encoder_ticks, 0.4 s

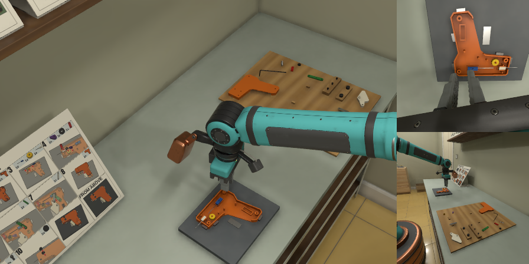R joints -32 -2 110 0 73 0, 534 299 90, 0 0 -100, -53 85 0, 17. Camera -66 717 1060, 60 -34 -73, -53 -85 -4
1682,2021,3297,2051,2873,2046,17

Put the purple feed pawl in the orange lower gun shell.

1832,1986,3332,2047,2876,1736,17
